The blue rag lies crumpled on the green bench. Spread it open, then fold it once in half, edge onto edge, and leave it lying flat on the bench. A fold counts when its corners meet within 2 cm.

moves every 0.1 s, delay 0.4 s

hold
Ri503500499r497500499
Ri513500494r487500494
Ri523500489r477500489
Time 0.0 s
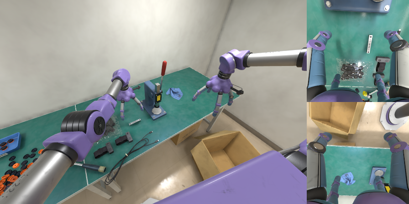C543 R595628383500600500402500519196t500390679i609500679m500609679r391500679 L453661400500600500598500482196t500610679i610500679m500390679r390500679

Ri526500486r474500486
Ri522500486r478500486
Ri515500489r485500489
hold
Ri504500496r496500496
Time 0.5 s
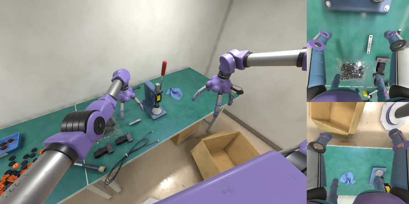C543 R595628383500600500402500519196t500390679i626500672m500609679r374500672 L453661400500600500598500481196t500610679i610500679m500390679r390500679

Rt500501500m500499500
R501503504501500501500t500512500m500488500
R503509511503500504500
R506515518505499506500t500510500m500489500
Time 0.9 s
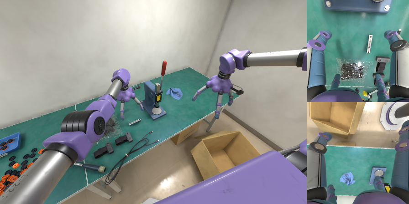C543 R595628383500600500402500519196t500390679i644500659m500609679r356500659 L453661400500600500598500481196t500610679i610500679m500390679r390500679

R507519523507499508500t500506499m500490499
R508521526508500509500t500505500m500489500
R508521527508500510500t500506500m500489500
R507519524507499508500t500507500m500488500
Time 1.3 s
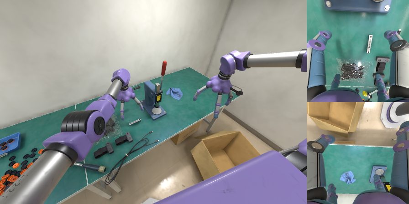C543 R596631386496600503402496519177t500402679i641500662m500598679r359500662 L453661400500600500598500481196t500610679i610500679m500390679r390500679

R506514519506499506500t500508500m500489500
R504509512505500504500t500508500m500489500
R502504506t500508500m500488500
Rt500508500m500488500
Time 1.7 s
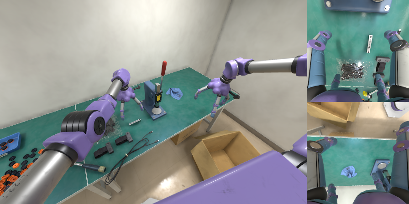C543 R598639396485598512403483517160t500408679i641500662m500587679r359500662 L453661400500600500598500481196t500610679i610500679m500390679r390500679

Rt500508500m500488500
Rt500508500m500488500
Rt500508500m500488500
Rt500511500m500488500
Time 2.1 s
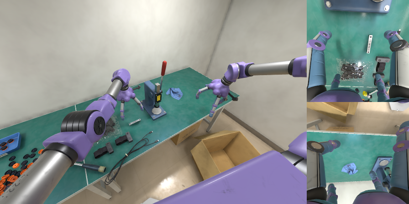C543 R600643402478596518404476515133t500419679i641500662m500571679r359500662 L453661400500600500598500481196t500610679i610500679m500390679r390500679

R499499500500500501500t500512500m500488500
R499499501501500502500t500512500m500487500
R499499503502500502500t500512500m500487500
R498499505503500503500t500512500m500487500
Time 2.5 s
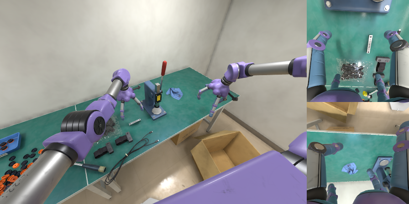C543 R600643402479596518404476515108t500429679i641500662m500557679r359500662 L453661400500600500598500481196t500610679i610500679m500390679r390500679

R497498507504501505500t500512500m500487500
R496497508505501506500t500512500m500487500
R496496509506501507500t500512500m500487500
R495495511507501508500t500513500m500493499
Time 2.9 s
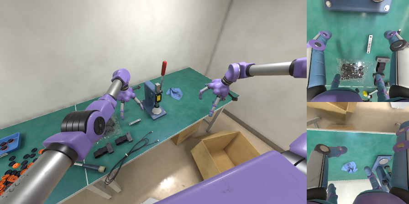C543 R599642403476595520405473514078t500445679i641500662m500542679r359500662 L453661400500600500598500481196t500610679i610500679m500390679r390500679

R496494513508501508500t500513500m500495499
R496493514509502509500t500513500
R496491516510502510500t500504498i504500496m500492497r496500496
R496490517511503510500t500500499i505500496m500499500r495500496
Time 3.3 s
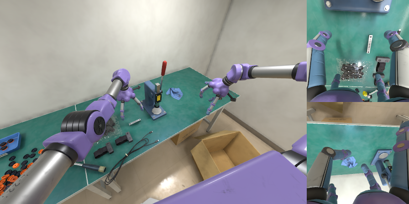C543 R597641406468591527408463513047t500461679i641500662m500527680r359500662 L453661400500600500598500481196t500610679i610500679m500390679r390500679

R497489519512504511500t500506498i504500496m500493497r496500496
R498489520513504511500t500516493i501500499m500483490r499500499
R500488521514505511500t500524488i496500503m500471481r504500503
R502487521514506511500t500496502i505500496m500505503r495500496
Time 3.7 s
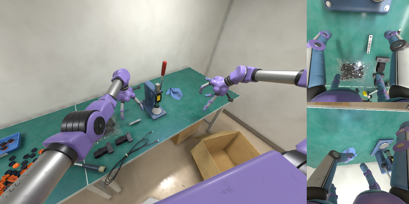C543 R595638412458583538413452510030t500473679i641500662m500523678r359500662 L453661400500600500598500481196t500610679i610500679m500390679r390500679

R504487521514507512500t500489507i505500496m500518510r495500496
R505487522514508511500i506500495r494500495
R506488522514510511500i505500496r495500496
R508489521514511511500t500501500
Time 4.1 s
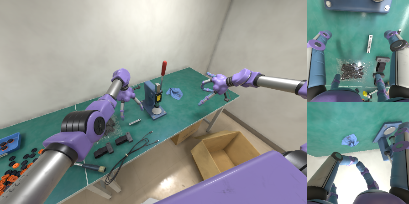C543 R594631422449565556423436504000t500489671i637500665m500504667r363500665 L453661400500600500598500481196t500610679i610500679m500390679r390500679

R511491520513512510500t500501499
R512493519512512510500t500499500i502500498r498500498
R512496518511513510500
R511499517509514510500i503500497
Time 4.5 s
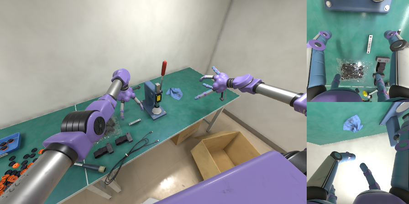C543 R597625432448544574435424499027t500477679i644500659m500523678r356500659 L453661400500600500598500481196t500610679i610500679m500390679r390500679

R510502516508514509500r497500497
R510506515507514509500
R508510513505514509500
R505513512503514508500
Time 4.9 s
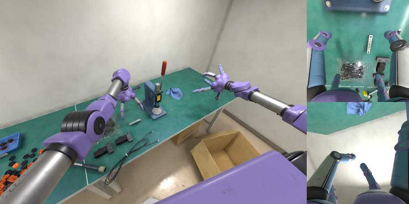C543 R601621439456526586445417497027t500477678i644500660m500523679r356500660 L453661400500600500598500481196t500610679i610500679m500390679r390500679

R501516511501513508500
R498519510500512509500
R494521510498511508500
R490522509496510507500
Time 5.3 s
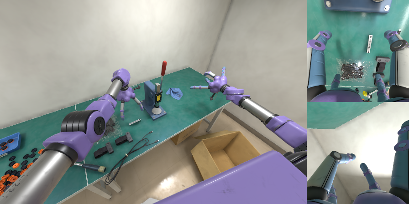C543 R606624446474512596457410500028t500476679i644500660m500523679r357500660 L453661400500600500598500481196t500610679i610500679m500390679r390500679

R486523507495509507500
R483523506495508507500
R479523506495506507500
R476522505494505507500
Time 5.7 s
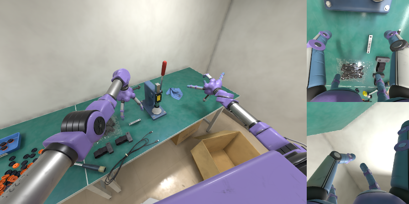C543 R606631450487511599468406506028t500476679i644500660m500523679r357500660 L453661400500600500598500481196t500610679i610500679m500390679r390500679

R474522504493504506500
R472520503493502505500
R470518502494501505500
R470516502494500505500
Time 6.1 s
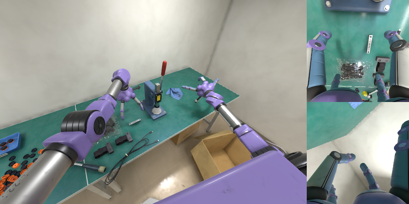C543 R598642453497518598480404518028t500476679i644500660m500523679r357500660 L453661400500600500598500481196t500610679i610500679m500390679r390500679

R470514502494500505500
R472512501494499504500
R473510500495499504500
R476508500495499503500
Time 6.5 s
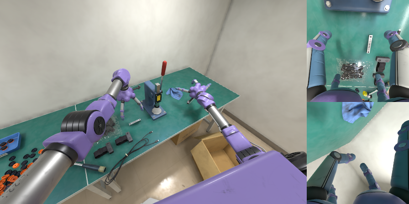C543 R586651454499527596489404527028t500476679i644500660m500524679r357500660 L453661400500600500598500481196t500610679i610500679m500390679r390500679

R478507500496498503500
R482505501497498502500
R486505500498499502500
R489502500498499501500
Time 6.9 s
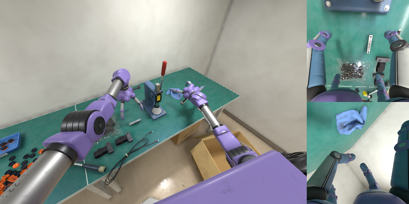C543 R574656455496535594494406535028t500476679i644500660m500524679r357500660 L453661400500600500598500481196t500610679i610500679m500390679r390500679

R493501499
R497500500
R500501500500500501500
hold
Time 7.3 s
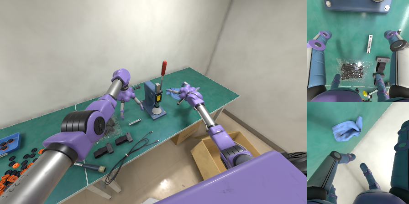C543 R566658455493538592496408538028t500476679i644500660m500524679r357500660 L453661400500600500598500481196t500610679i610500679m500390679r390500679

R500500500
hold
R500503503498499500500
R500507507494499499500
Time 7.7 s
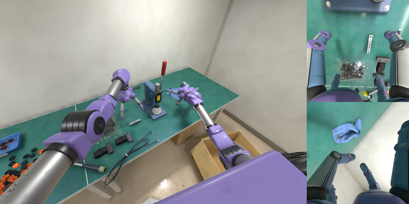C543 R565659455492539592497408539028t500476679i644500660m500524679r357500660 L453661400500600500598500481196t500610679i610500679m500390679r390500679

R501513513490498499500
R500520516487497498500
R500527519485497498500
R499534520484497498500
R499536518485498498500
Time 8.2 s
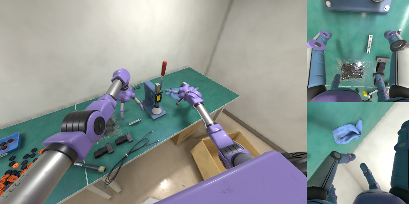C543 R565660456492542590496409542028t500476679i644500660m500524679r357500660 L453661400500600500598500481196t500610679i610500679m500390679r390500679

R499536513487498498500
R498530508490499498500
R499524505494500499500
R500514503497501499500
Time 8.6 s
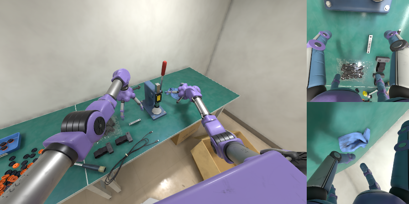C543 R565672464489560579492420560028t500476679i644500660m500524679r357500660 L453661400500600500598500481196t500610679i610500679m500390679r390500679

hold
R499500500
hold
hold
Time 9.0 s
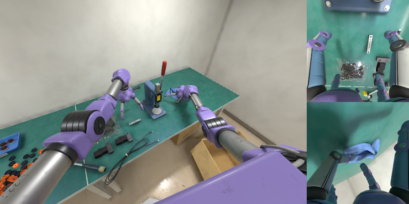C543 R564686467489571570489430570028t500476679i644500660m500524679r357500660 L453661400500600500598500481196t500610679i610500679m500390679r390500679

R501501500
R501502500
R500503500
R500504500
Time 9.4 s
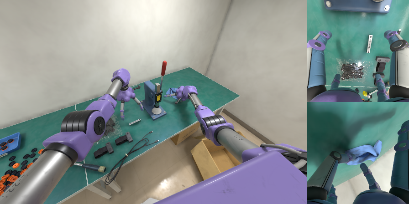C543 R564687468489572569489430571028t500476679i644500660m500524679r357500660 L453661400500600500598500481196t500610679i610500679m500390679r390500679

R500504500
R500503500
R500503500
R500503500
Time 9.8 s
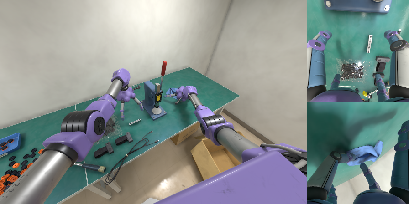C543 R564688468490572569489430571028t500476679i644500660m500524679r357500660 L453661400500600500598500481196t500610679i610500679m500390679r390500679

R500503500
hold
R500501500
Rt500498501
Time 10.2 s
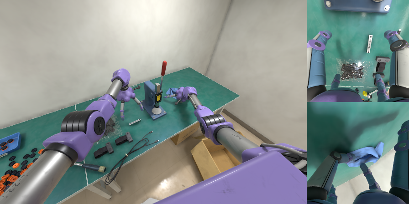C543 R564690468490572569489430571028t500476679i644500660m500524679r357500660 L453661400500600500598500481196t500610679i610500679m500390679r390500679

hold
R505501494498498500500
R512502487495496499500t500497502
R519503480492495499500
R521504475491495499500
R522504472491495498500t500495502
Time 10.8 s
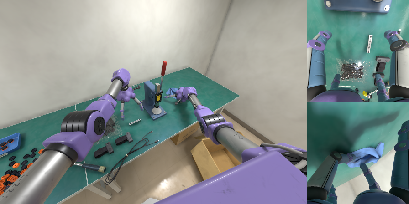C543 R564690468490572569489430571026t500478678i644500660m500524679r357500660 L453661400500600500598500481196t500610679i610500679m500390679r390500679

R521503470490496498500
R520501470490497498500t500493503
R519500470491498498500
R516500469492499498500t500493503
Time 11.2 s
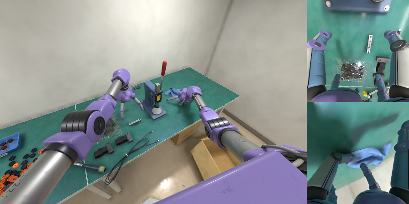C543 R571691460487578561483438576025t500479678i644500660m500524679r357500660 L453661400500600500598500481196t500610679i610500679m500390679r390500679

R512500467492501499500
R508499466492502499500
R503498466493503499500
R497497467493505499500
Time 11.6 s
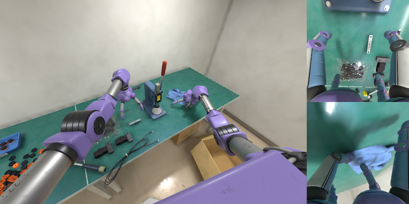C543 R579691447487586550478448583027t500478678i644500660m500524679r357500660 L453661400500600500598500481196t500610679i610500679m500390679r390500679

R492499466493506499500t500500501
R488501466494508499500t500503499
R486503466495509500500t500504498
R483504468495509500500
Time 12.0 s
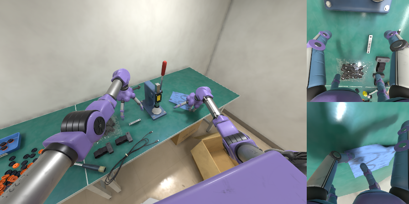C543 R583690432491591541479457588031t500473680i644500660m500524679r357500660 L453661400500600500598500481196t500610679i610500679m500390679r390500679

R481504468495510500500
R479504469496510500500
R479503469496510501500
R478503470496510501500
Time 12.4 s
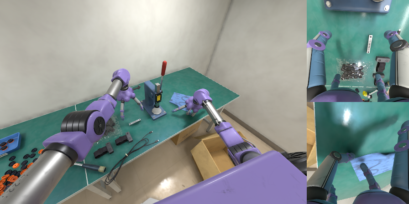C543 R579690417496594535489465593030t500475680i644500660m500524679r357500660 L453661400500600500598500482196t500610679i610500679m500390679r390500679

R478503471497509500500
R480504474498508500500
R484504479498507500500
R490502488t500496502
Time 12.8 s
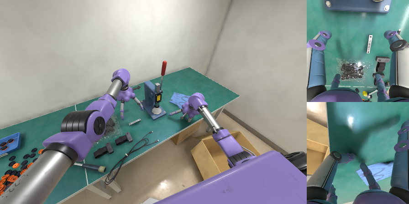C543 R571692404501595530503470595028t500476679i644500660m500524679r357500660 L453661400500600500598500482196t500610679i610500679m500390679r390500679

R495501495499502501500t500494503
hold
Rt500494503
R500500500t500493503
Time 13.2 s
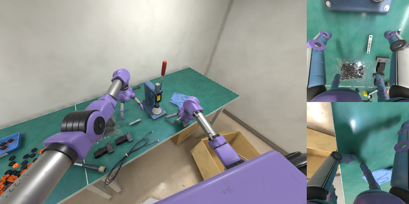C543 R564692394504596528514472595024t500480677i644500660m500524679r357500660 L453661400500600500598500481196t500610679i610500679m500390679r390500679

R501494503500500500500t500493504
R503486507t500493503
R507479517t500498501
R510475526501499500500t500503498
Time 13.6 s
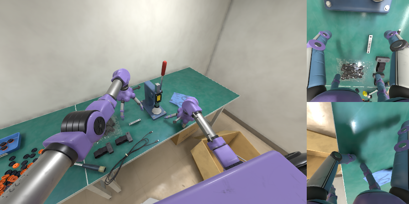C543 R562692392505596527517473595025t500479677i644500660m500524679r357500660 L453661400500600500598500482196t500610679i610500679m500390679r390500679

R511476537503498499500t500504498
R511480545504496499500
R509485549506495499500
R506489551507495499500
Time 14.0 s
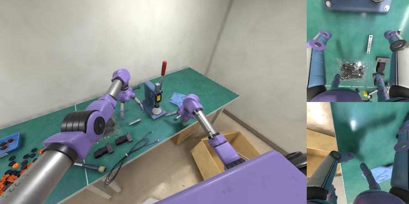C543 R563687395505596527517473595032t500472681i644500660m500524679r357500660 L453661400500600500598500481196t500610679i610500679m500390679r390500679

R502495552507495499500
R498500553508495499500
R495505552508496499500
R492509551508496499500
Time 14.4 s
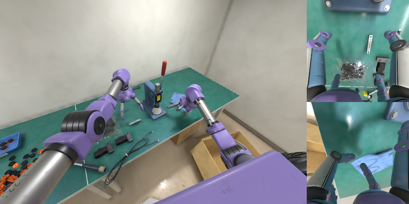C543 R568678413504595532511468594028t500476679i644500660m500524679r357500660 L453661400500600500598500481196t500610679i610500679m500390679r390500679

R491515544508497499500
R491522534507498500500
R493524522
R495522512503500499500
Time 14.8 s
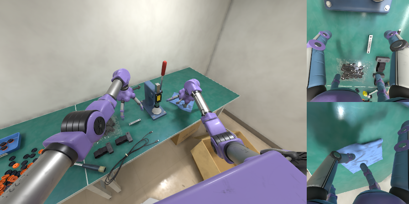C543 R567678436502591540505460591028t500476679i644500660m500524679r357500660 L453661400500600500598500481196t500610679i610500679m500390679r390500679

R498514505
R498506501
hold
R499501500
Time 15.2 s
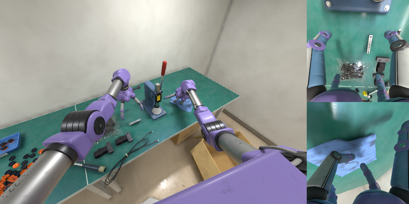C543 R564686451500588547502453588028t500476679i644500660m500524679r357500660 L453661400500600500598500481196t500610679i610500679m500390679r390500679

hold
hold
R500503500
R500507500
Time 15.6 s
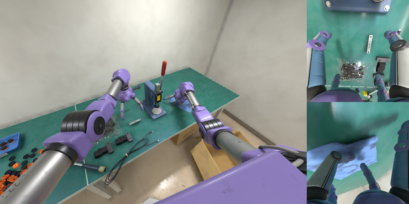C543 R563689453501588548501452588028t500476679i644500660m500524679r357500660 L453661400500600500598500481196t500610679i610500679m500390679r390500679

R500508500
R501506499
R501506499
Rt500496502
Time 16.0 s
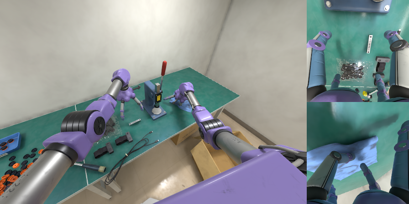C543 R563690453501588548501452588028t500476679i644500660m500524679r357500660 L453661400500600500598500481196t500610679i610500679m500390679r390500679

R504504502t500494503
R510504505501500500500t500493504
R515504506t500492504
R516504506
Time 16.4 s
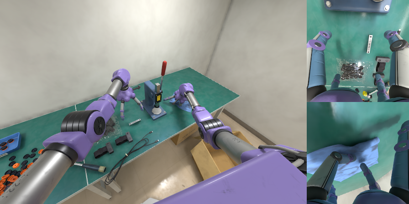C543 R563692453501587548501452587024t500480677i644500660m500524679r357500660 L453661400500600500598500481196t500610679i610500679m500390679r390500679

R516505506501500500500t500491505
R517505506t500490505
R517505506t500489505
R515505506501500500500t500488505
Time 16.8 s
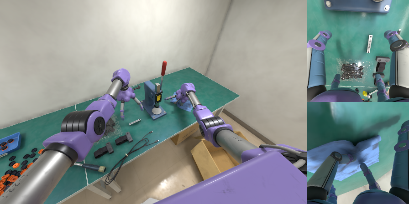C543 R567692455501587549502451587024t500480677i644500660m500524679r357500660 L453661400500600500598500481196t500610679i610500679m500390679r390500679

R510505503t500488505
R506506500t500487505
Rt500488505
Rt500487506
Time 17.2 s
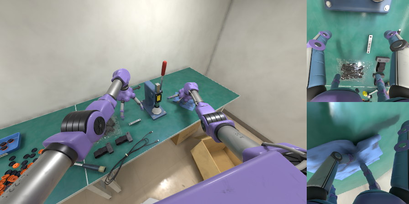C543 R574691459501586550502450586024t500480677i644500660m500524679r357500660 L453661400500600500598500481196t500610679i610500679m500390679r390500679

R500500500500500500500
R501496498499499499500t500487506
R503493495
R506490491497496499500
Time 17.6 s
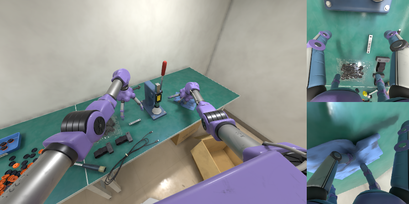C543 R575691460500586551502449586026t500478678i644500660m500524679r357500660 L453661400500600500598500481196t500610679i610500679m500390679r390500679

R509488488495492500500t500497500
R512490486492489500500t500507497
R515494485490487499500t500510496
R516496485489486499500
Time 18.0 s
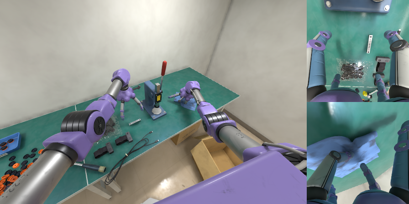C543 R576688458500587550500450587037t500467683i644500660m500524679r357500660 L453661400500600500598500481196t500610679i610500679m500390679r390500679

R517498483489486498500t500504498
R514503481491488498500
R511510480494490499500
R508515483497492499500
